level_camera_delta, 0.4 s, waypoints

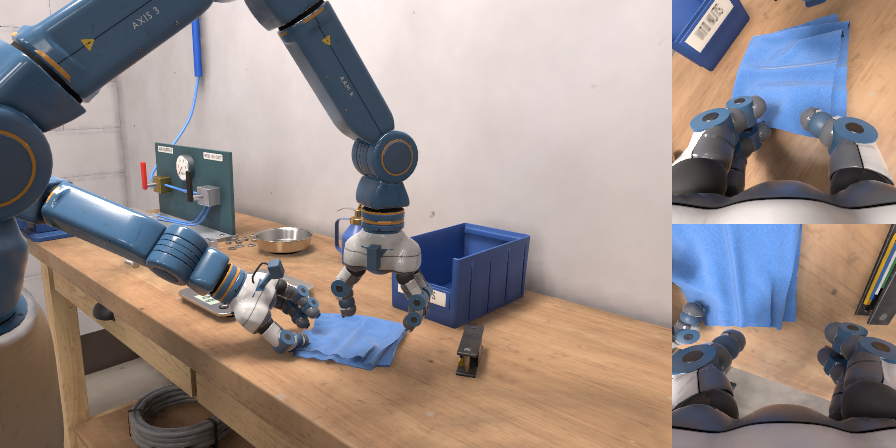R 63 296 745, -1 100 0, 94 1 -35, 73, tips 0 -49 116, 15 47 117, -15 47 117. L -59 354 817, 81 57 12, -11 35 -93, 30, tips 0 27 115, 15 -25 118, -15 -25 117. Camera 385, 0 23 97, 100 0 0

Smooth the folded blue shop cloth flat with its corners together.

R498500501500500500465t500518500i500482500m500482500 L500500500499501501501t500500500i500500500m500499500
